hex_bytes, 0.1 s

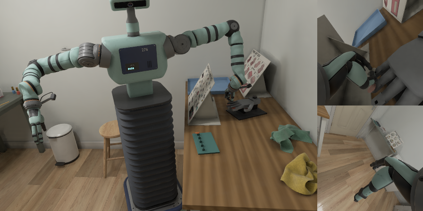R -524 453 767, 0 100 0, 27 0 -96, 81, tips 13 -10 103, 18 89 104, 3 90 105. L 401 601 1267, 0 100 0, 29 0 -96, 0, tips 15 -29 90, 16 -45 91, 6 -38 54. Base. Camera 676, -4 42 91, 100 8 0

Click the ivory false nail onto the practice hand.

8008008008008008000008008008008008008008008008007E57FE8108018007C7FEA800800800800800800800800800800800800
